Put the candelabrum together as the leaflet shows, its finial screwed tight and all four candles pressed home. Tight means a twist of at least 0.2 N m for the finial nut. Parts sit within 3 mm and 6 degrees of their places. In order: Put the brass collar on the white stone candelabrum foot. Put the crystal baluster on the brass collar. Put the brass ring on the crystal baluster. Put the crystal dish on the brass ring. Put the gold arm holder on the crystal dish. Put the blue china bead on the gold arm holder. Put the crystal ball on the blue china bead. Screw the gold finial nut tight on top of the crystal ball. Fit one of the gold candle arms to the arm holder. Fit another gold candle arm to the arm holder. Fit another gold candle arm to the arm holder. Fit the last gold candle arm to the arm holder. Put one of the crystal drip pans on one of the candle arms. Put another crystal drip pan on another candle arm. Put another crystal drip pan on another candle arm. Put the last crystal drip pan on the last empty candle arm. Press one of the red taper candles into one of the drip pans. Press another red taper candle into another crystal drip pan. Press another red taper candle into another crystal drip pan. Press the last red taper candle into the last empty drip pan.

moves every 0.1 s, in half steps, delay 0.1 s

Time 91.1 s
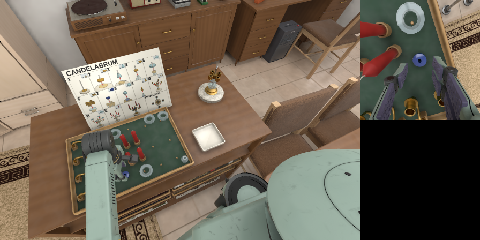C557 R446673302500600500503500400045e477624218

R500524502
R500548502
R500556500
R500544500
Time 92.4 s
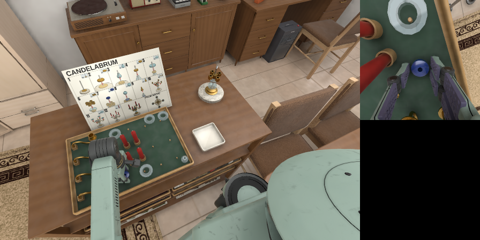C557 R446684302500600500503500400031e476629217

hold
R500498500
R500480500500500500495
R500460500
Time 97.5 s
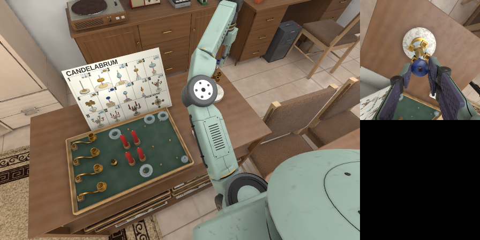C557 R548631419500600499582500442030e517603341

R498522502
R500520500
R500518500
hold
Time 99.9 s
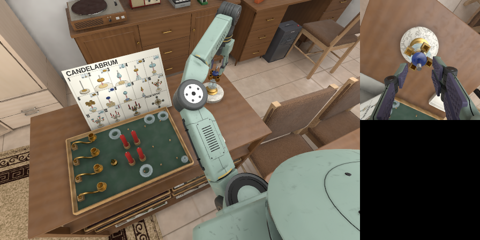C557 R546640415500600500585500447044e507605338

R467500427498466500500
R468510423498462500500e430500448
R469514428498462500503e433510450
R470518432498460500500e441506450
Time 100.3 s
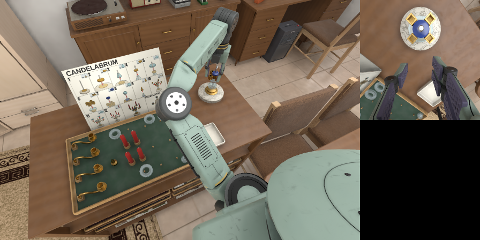C557 R540641400500600501595500470045e493604326

R473516439498462500500e448510456
R476516441498462500495e451520461
R476518443498462500500e456516458
R476518443498460500500
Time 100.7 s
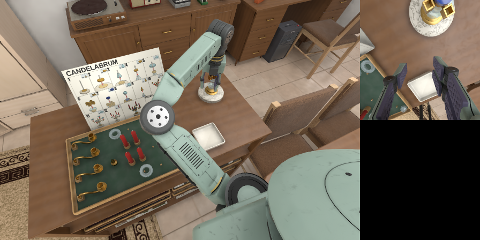C557 R534645388500600501600500497042e483606317

R477514446498460500500
R479514448498462500500
R477516448498462500500e469508454
R477516448500462500500e469510454
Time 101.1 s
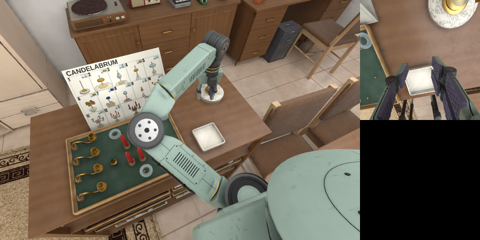C557 R530648377500600500597500525042e477606306

R477516448500462500503e472506451
R478514450498462500500e473512455
R479516448498462500496e472524459
R478516450498462500500e475518456
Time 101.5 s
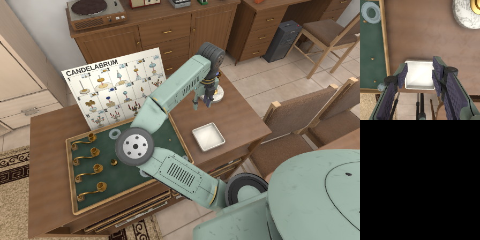C557 R525651366500600501586500551044e471609296

R479514448498462500500e481506449
R479514448498462500500
R477516448500462500500
R476516450500462500500
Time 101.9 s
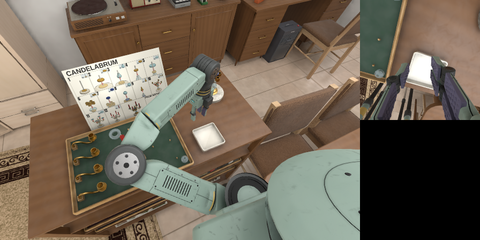C557 R521655355500600501569500572040e467609284

R477514448498462500500
R478516444498462500500
R476518443500462500503
R475520439500462500500
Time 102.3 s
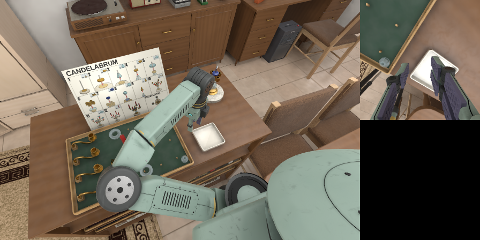C557 R516658344500600501546500589041e466609269

R475520439498462500497
R473524435498462500500
R470528430498462500500
R469536428500464500500
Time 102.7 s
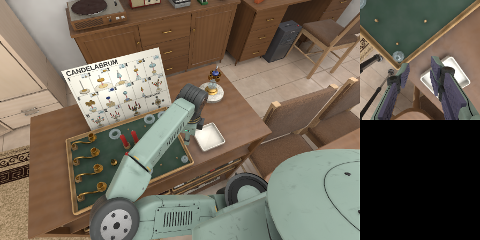C557 R511663330500600500521500598038e467610251

R470542432500466500500
R480542453498476500500
R489538475498486500500e503520470
R496524491e498514491
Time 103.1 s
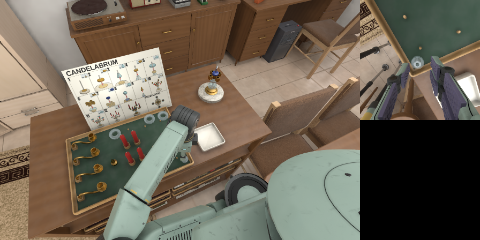C557 R506671320500600500503500600038e469615237

hold
hold
R500500500500500500500
R500504500
R500524500
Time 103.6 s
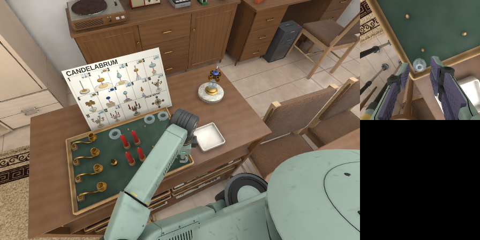C557 R506672320500600500502500600038e469616237

R500546502
R502552500
R502544500
R500526500
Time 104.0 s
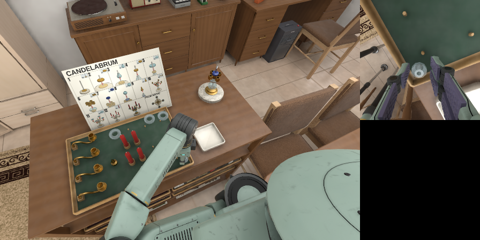C557 R506681320500600500502500600038e468619238

R500512500
hold
hold
R500500500500500500489
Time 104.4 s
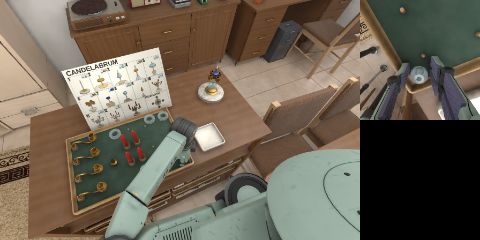C557 R506684320500600500502500600038e467619238

hold
hold
hold
hold
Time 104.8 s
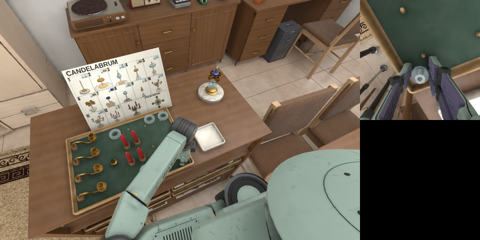C557 R506684320500600500502500600030e467619238

hold
R500496500500500500495
R500480500
R498460500
R500448500
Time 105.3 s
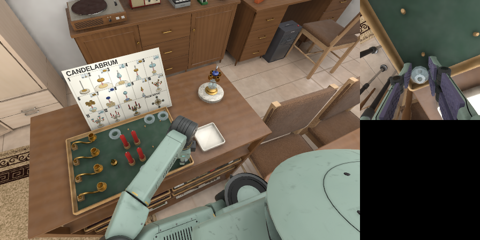C557 R506680320500600500502500600030e468618237

R500448500
R500464500
hold
hold
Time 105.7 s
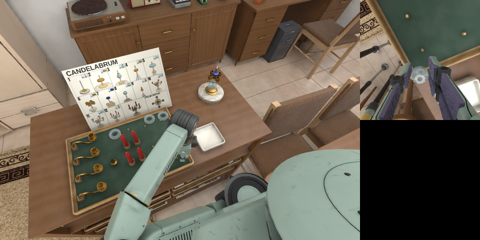C557 R506672320500600500502500600030e469615237

hold
R507490522
R517480545e487484561
R528468568e475494597
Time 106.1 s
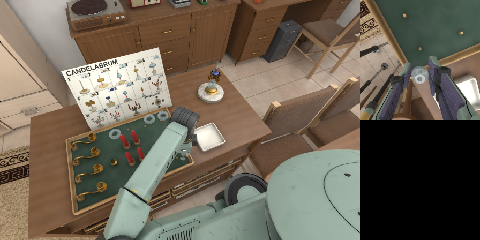C557 R508670324500600500502500600030e468613243

R533462581e479492612
R537456592e485492624
R538456595e493494623
R537456592e507484614
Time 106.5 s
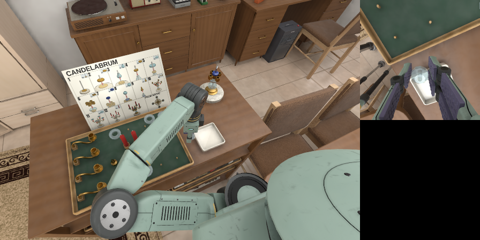C557 R515662342500600499502501600030e465611268

R537456592e519476607
R537456592e519496609
R537456592e526498606
R537458592e536486596
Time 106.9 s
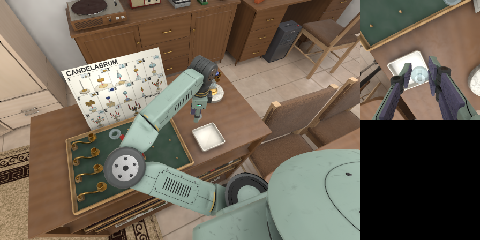C557 R522653361501600499502501600030e469609291

R537456594e546474588
R537456594e551474583
R537456594e558476580
R537456594e562480579
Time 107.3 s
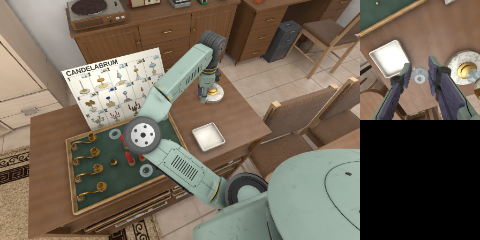C557 R530643381500600499502501600030e480604310

R537456594e567484576
R537456594e575486576
R538456596e584490576
R538462596
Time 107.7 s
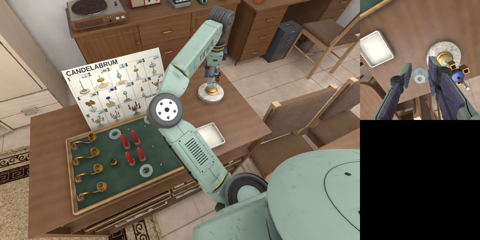C557 R537634400501600499502501600030e495601326

R537466594
R532482585
R524496567
R512510539504500501500
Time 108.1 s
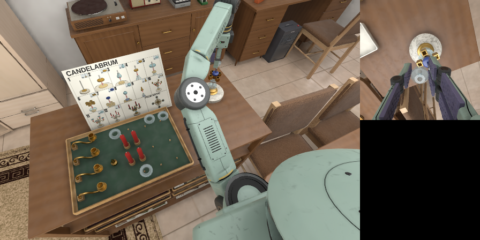C557 R544630417501600499502501600030e514602340

R502518517
R499522504
R498522502
R498520502
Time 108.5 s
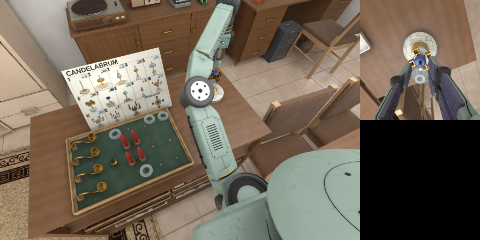C557 R545634420500600501502499600030e514604340

R498516500
hold
hold
R500500500
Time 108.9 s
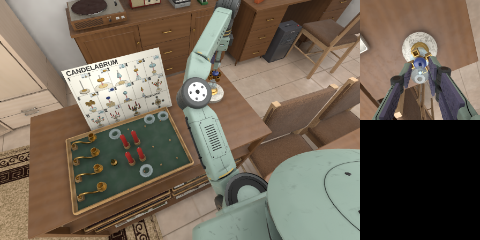C557 R545636420500600501502499600030e513605340

hold
R500502500
R500512500
R500524500
R500534500
R498536500
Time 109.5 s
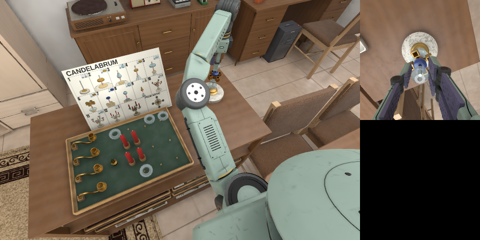C557 R545640420500600501502499600030e511606340

R498530500
R500520500
hold
R500504500500500500515
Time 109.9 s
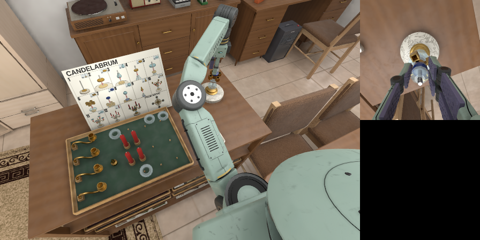C557 R545645420500600500502500600030e509608340

R500502500500500500514
hold
R500500500
hold
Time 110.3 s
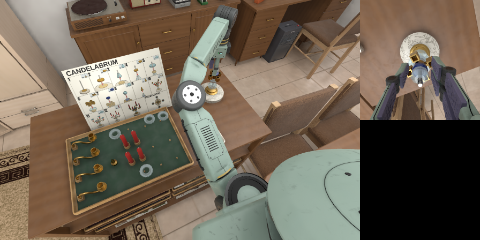C557 R545645420500600500502500600044e509608340

hold
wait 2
R500474500
R498448498
R493436492
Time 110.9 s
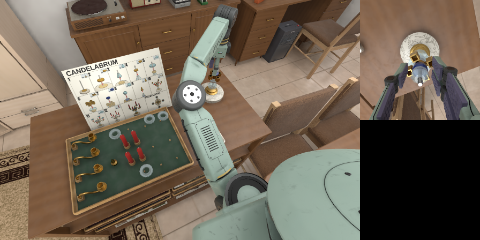C557 R545642420500600500502500600044e511606340

R483442484
R459462462
R435478443500500500503
R419496429500500500503
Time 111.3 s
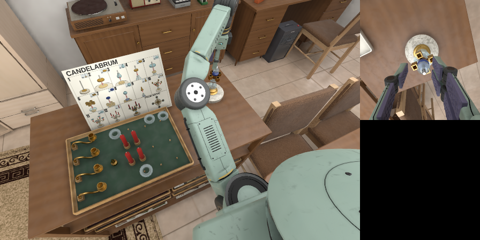C557 R539632414500600501502499600044e505602334

R416506424500500500496
R417514422
R413516419498502500494e419510421
R415518422
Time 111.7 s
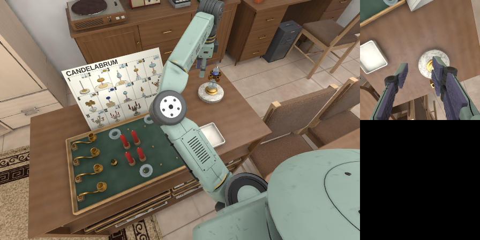C557 R522633399500600502502498600040e487601317

R416518424
R415520422
R415518422498502500497
R415520422498502500507
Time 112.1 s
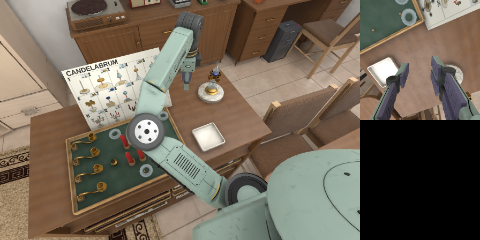C557 R505637383500600501503499600039e474604299

R416520424
R416520424e463528418
R416518424498500500497
R414518424
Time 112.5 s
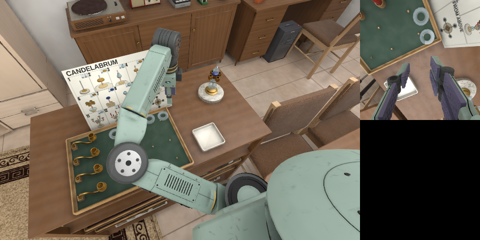C557 R488641367500600501504499600037e466610281

R414518424498502502496
R416518424
R417520422e493518419
R418518425e501508420
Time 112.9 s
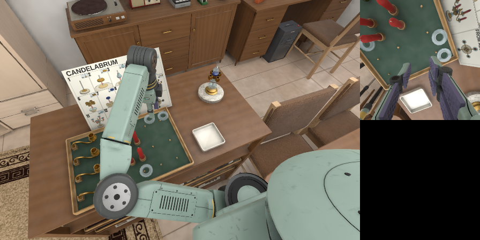C557 R471644351500600501505499600033e464615264

R415518422498502500497e512492417
R416518424e513496425
R416520424
R416524424
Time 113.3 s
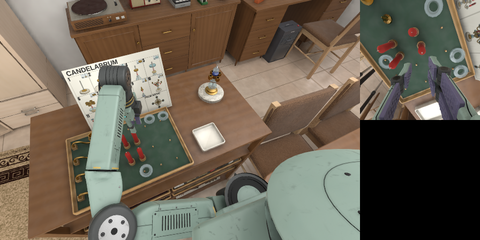C557 R454648335500600500506500600030e466615248

R420526427e510516447
R422532427e514512446
R428538435500500502503e510518455
R450550456500500502503e505520466
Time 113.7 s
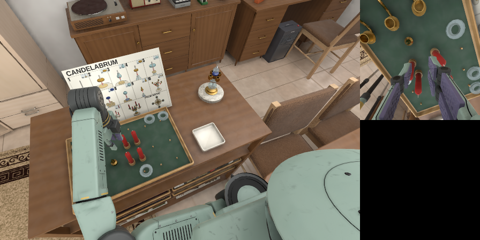C557 R437654320501600500506500600030e468619237

R474560478500502502503e507504477
R492558492500500502495e508498483
R498546498500500500500e502508490
R500526500e499512496
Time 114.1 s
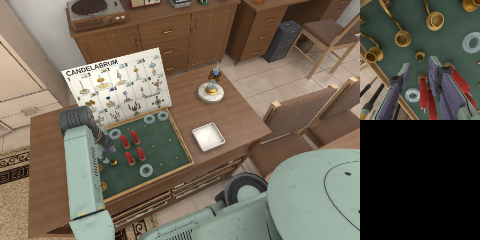C557 R432666315500600500506500600029e469621234

R500510500
hold
hold
hold
hold
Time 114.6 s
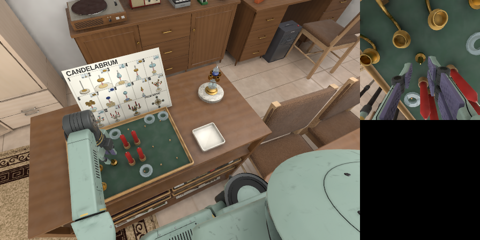C557 R432668315500600500506500600028e468622233

R502524502
R502548500
R500556500
R498544500
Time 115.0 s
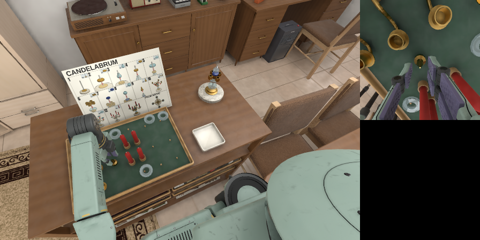C557 R432675315500600500506500600028e468625233

R500528500
R500512500
hold
hold
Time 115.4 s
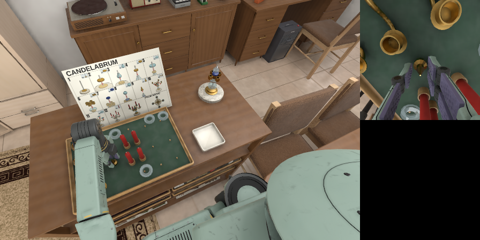C557 R432679315500600500506500600028e467627232

R500500500500500500481
hold
hold
hold
hold
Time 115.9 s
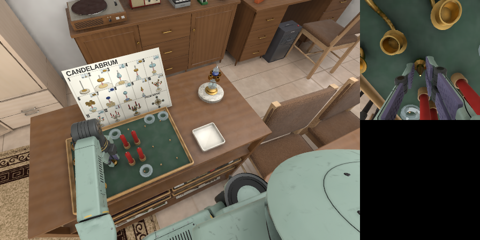C557 R432679315500600500506500600012e467627232

hold
R500496500
R500480500500500500497
R500460500
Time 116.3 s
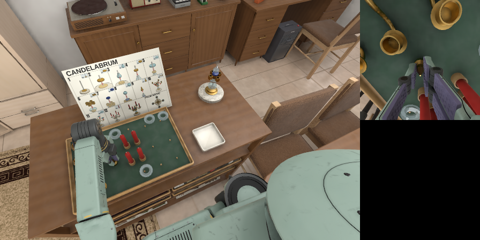C557 R432679315500600500506500600011e468626232

R500446500
R500446500
R502466500
R500486500
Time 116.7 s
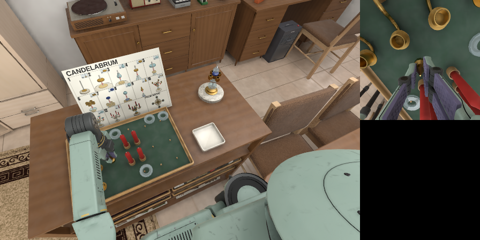C557 R432669315500600500506500600011e469621233

R500498500
hold
R500496500
R500476500
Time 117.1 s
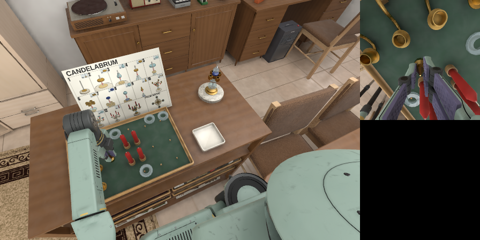C557 R432668315500600500506500600011e469621234

R502452502
R512440511
R526438522
R546446541
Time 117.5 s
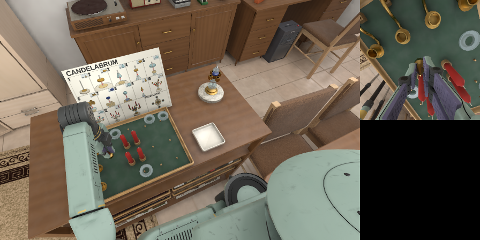C557 R435657317500600500506500600011e469616236

R565452559
R575462568e494478546
R579468571e489488551
R581474571e485496558
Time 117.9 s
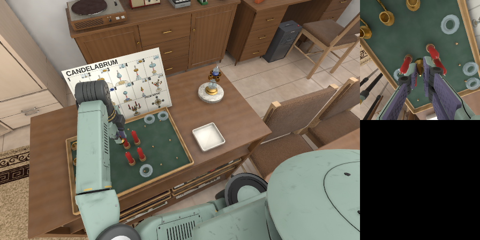C557 R449648331500600500506500600011e468611245

R579476571e489494561
R579478571e489496567
R581478571500500500500e495490571
R583476572e495494577
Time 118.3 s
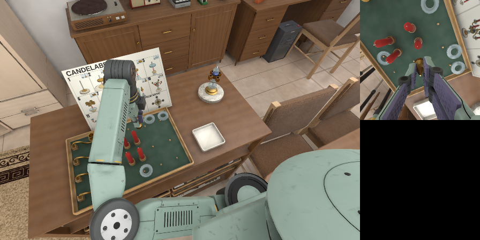C557 R466644345500600500506500600011e466609259

R581476571e501490578
R580478573
R581478571
R581478571
